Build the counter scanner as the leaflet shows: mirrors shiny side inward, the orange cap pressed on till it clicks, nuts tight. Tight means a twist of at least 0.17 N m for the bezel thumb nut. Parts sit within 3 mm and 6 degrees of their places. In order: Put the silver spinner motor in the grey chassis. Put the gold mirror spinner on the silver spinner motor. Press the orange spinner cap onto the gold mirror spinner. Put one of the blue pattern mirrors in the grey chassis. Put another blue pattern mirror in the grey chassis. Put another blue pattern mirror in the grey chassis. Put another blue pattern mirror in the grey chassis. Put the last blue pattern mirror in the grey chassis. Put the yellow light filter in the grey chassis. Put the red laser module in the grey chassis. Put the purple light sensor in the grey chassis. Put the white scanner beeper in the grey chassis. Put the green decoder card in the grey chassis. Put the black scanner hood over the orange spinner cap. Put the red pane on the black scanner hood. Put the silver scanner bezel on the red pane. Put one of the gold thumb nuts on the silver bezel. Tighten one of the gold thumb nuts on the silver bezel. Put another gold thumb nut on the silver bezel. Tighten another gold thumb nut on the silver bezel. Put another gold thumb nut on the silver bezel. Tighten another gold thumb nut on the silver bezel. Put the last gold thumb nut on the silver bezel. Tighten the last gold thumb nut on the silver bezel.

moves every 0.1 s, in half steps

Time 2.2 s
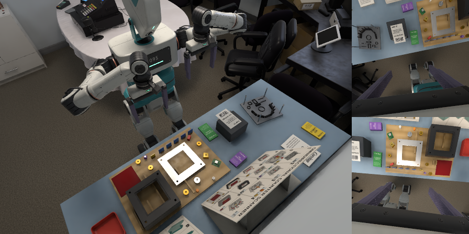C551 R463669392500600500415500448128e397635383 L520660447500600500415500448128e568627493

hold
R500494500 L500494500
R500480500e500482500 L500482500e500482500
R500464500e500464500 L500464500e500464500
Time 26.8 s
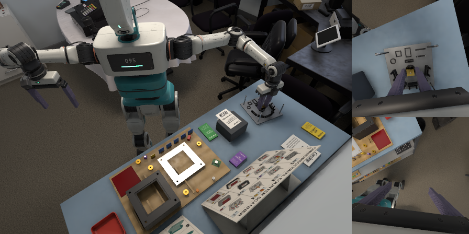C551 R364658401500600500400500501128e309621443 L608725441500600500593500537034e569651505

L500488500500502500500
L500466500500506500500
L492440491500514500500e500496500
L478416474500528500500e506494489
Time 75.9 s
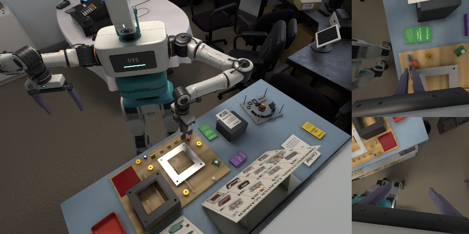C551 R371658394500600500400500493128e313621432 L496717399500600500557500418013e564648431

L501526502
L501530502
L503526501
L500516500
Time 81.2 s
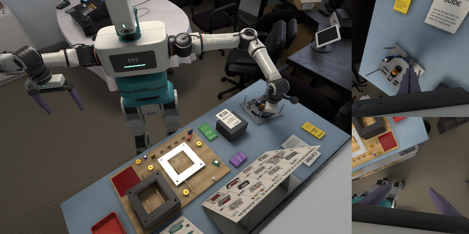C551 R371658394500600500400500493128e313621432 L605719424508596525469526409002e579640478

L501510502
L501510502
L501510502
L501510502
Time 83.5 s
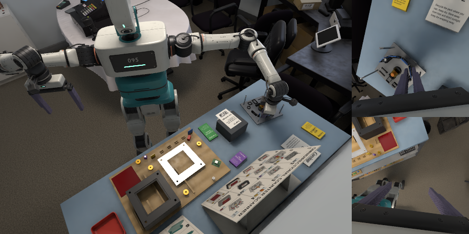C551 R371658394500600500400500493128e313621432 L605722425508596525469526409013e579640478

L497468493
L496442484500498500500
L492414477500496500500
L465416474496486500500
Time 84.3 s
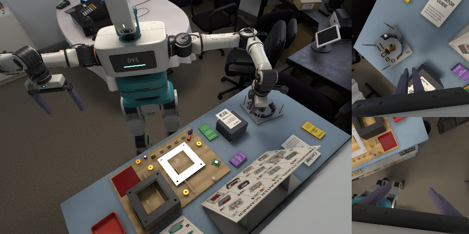C551 R371658394500600500400500493128e313621432 L579702416502598519494519402013e579639479

L375502481492466501500
L372502480492468501500
L372502480492468501500
L374502480492468501500
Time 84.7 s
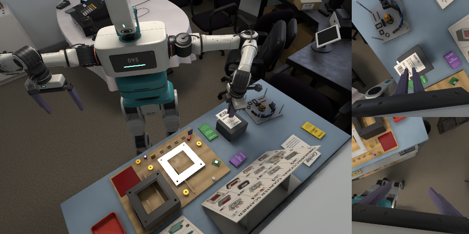C551 R371658394499600500400499493128e313621432 L552702412499599512518512402013e579640475

L374502480490468502500
L374504480491466499500e497512441
L375502481491466499500e490510424
L374502480491466499500
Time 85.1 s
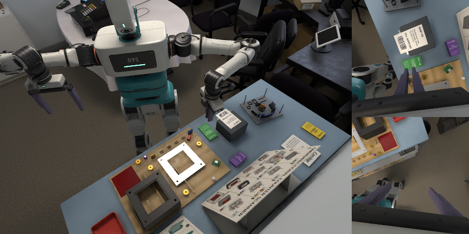C551 R371658394500600500400499493128e313620432 L525702407499600504542505409013e577642462

L377506481490464498500
L395524484492468497500
L426554490496482500500
L458568494
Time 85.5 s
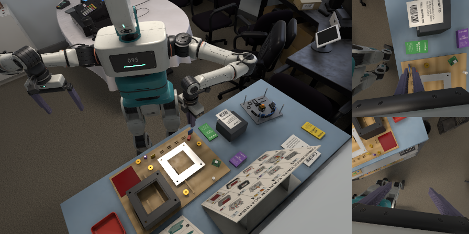C551 R371658394500600500400500493128e313620432 L505710404501600500558500418013e571648442

L484558498
L498538501
hold
hold
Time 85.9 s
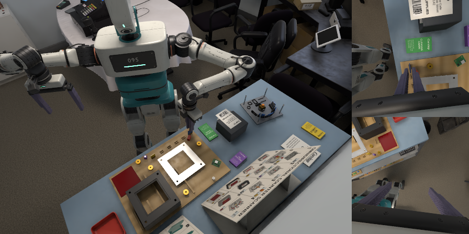C551 R371658394500600500400500493128e313620432 L505717404500600500558500418013e570652441

L499500498
hold
L500508500
L501520502
L502526504
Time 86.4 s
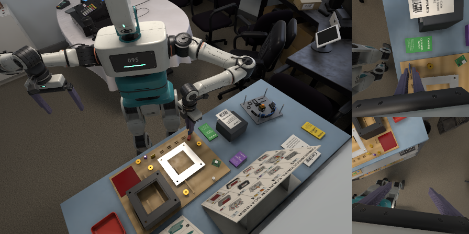C551 R371658394500600500400500493128e313621432 L504719404500600500558500418013e570653442

L501526502
L500520500
L500510500
hold
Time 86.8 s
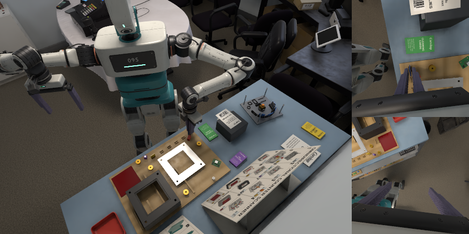C551 R371658394500600500400500493128e313621432 L505723404500600500558500418013e570654442

hold
L500500500500500500487
hold
hold
hold
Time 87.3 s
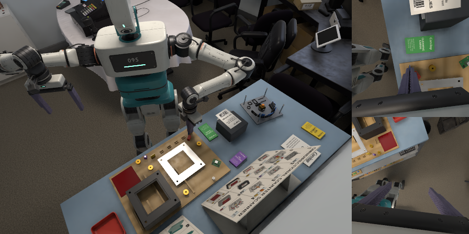C551 R371658394500600500400500493128e313621432 L505723404500600500558500418002e570654442

hold
hold
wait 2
L500492500
L500480500
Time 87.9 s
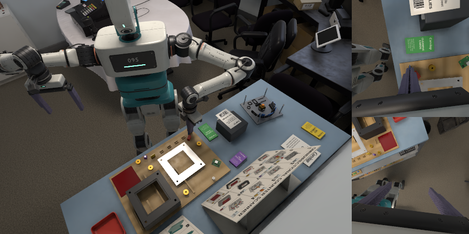C551 R371658394500600500400500493128e313621432 L505722404500600500558500418002e570654442

L503464501503508501500e504478498
L505446502505522502500
L520434507505538502500
L544430516508552503500
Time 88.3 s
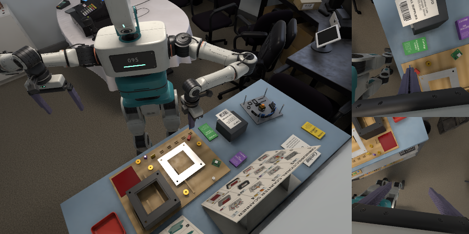C551 R371658394500600500400500493128e313620432 L507712405499600502544502410002e571649443

L571444524510560502500
L598466530512562502500
L617484535511562500500
L626496540510560498500
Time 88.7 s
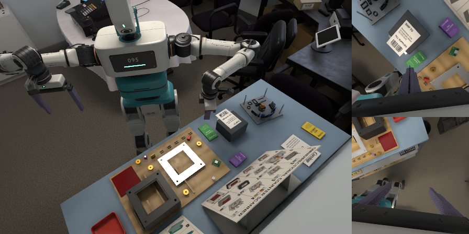C551 R371658394500600500400500493128e313621432 L530703412500599510493510401002e577643460

L630500540510560498500
L632500540511562495500
L631500538510562493500
L631500538508560492500
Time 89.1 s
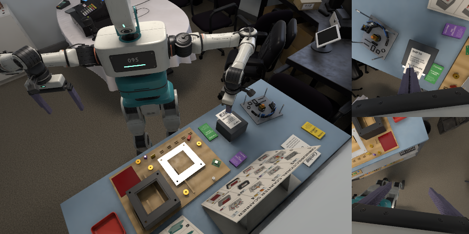C551 R371658394500600500400500493128e313621432 L558703421508598516451518415002e579638479

L631502538508562492500
L628506535508562492500e492488558
L615522531507556491500e491494550
L599544530503542492500
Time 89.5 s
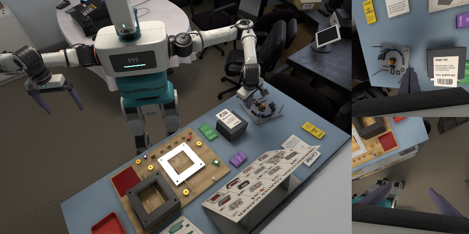C551 R371658394500600500400500493128e313621432 L585706429519597515421524443002e577635493

L575554523502526495500
L543552514500512496500
L519538505
L505518502
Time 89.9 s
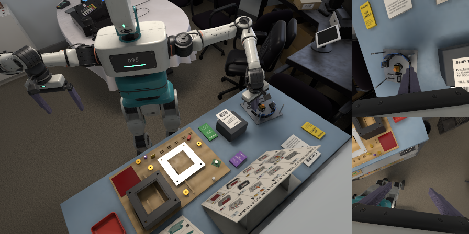C551 R371658394500600500400500493128e313620432 L593715432522596514418526450002e576634496

hold
hold
L499500498
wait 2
L499500498
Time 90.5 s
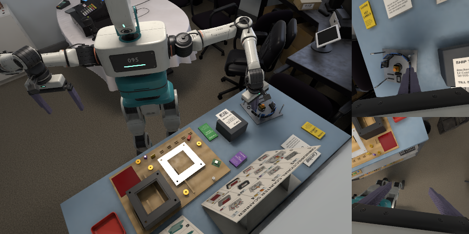C551 R371658394500600500400500493128e313620432 L593716432522597514418526450002e576634496

L498500496
hold
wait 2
L501500502
L503502503503500501500
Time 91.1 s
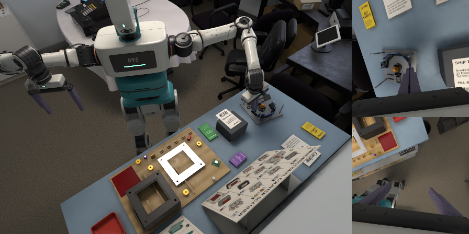C551 R371658394500600500400500493128e313620432 L593716431522597513418526450002e576634496

L503506503
L503508501
L503510501
L501510502
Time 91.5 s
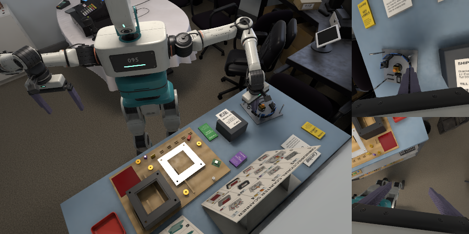C551 R371658394500600500400500493128e313620432 L594717432522596515417526450002e576634495

L501510502
L503510501
L503510501
L503510501
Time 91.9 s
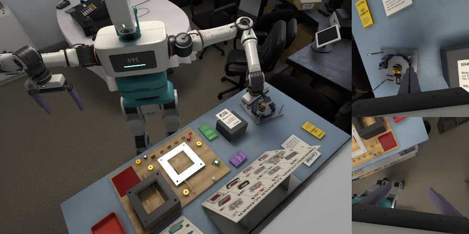C551 R371658394500600500400500493128e313620432 L594719432522596515417526450002e576634495

L503510501
L503510501
L503510503
L503510503
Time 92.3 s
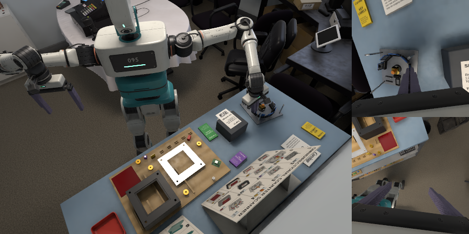C551 R371658394500600500400500493128e313620432 L595722433522596515417526450002e576634494

L503508501
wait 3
L500502500500500500514
L500502500500500500511
hold
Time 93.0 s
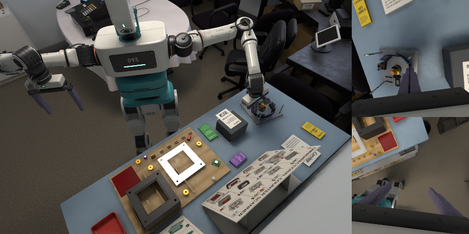C551 R371658394500600500400500493128e313620432 L595722433522596515418527450002e576634494

hold
hold
hold
L497490499498498501500
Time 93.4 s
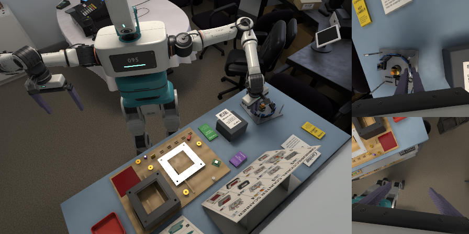C551 R371658394500600500400500493128e313620432 L595723433522596515418526450013e576634494

L491470495498496501500
L470450486499486503500
L441438473498470505500
L414446461498460505500
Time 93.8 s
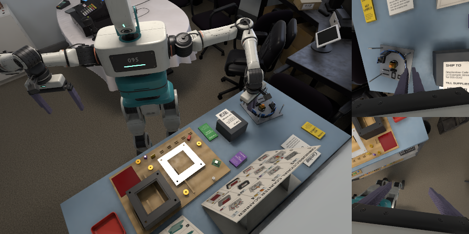C551 R371658394500600500400500493128e313620432 L586711429517597516426523437013e576634493

L394468454497458503500
L383488450495460504500
L380498449495460504500
L380500449495460504500
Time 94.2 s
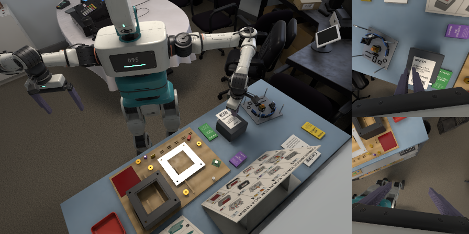C551 R371658394499600500400499493128e313620432 L560709418510598516448519417013e579639479

L380502447495462504500
L380502449495462504500e495518411
L380500449493462505500e486514410
L382498446493462503500e477522405
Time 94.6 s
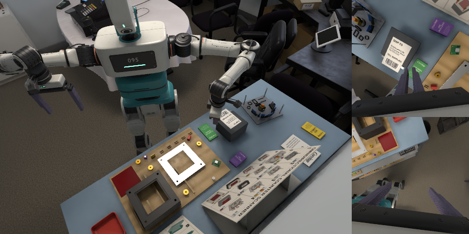C551 R371658394499600500400499493128e313621432 L534708406504599514473515405013e577643459

L380502449493460503500e467522401
L382502448493460503500
L384500447492462501500
L383500445494462501500
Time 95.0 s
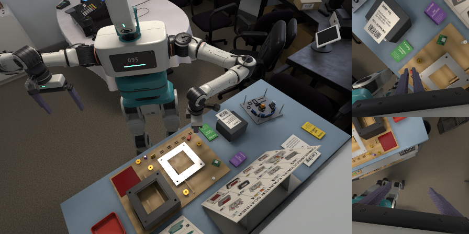C551 R371658394499600500400499493128e313620432 L508709394500599510502510401013e568648437

L383500445494462501500
L384500447494462501500
L384500447491460499500e417502418
L384500447491460499500
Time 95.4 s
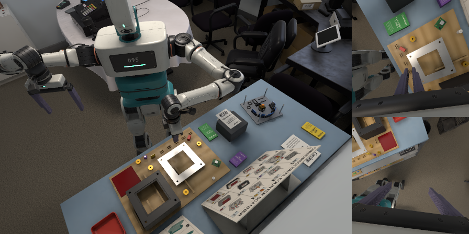C551 R371658394499600500400499493128e313620432 L482709383499600505531505405013e551650417

L384502447493462499500
L389512449493462499500
L400530453493464499500
L426542464495474498500
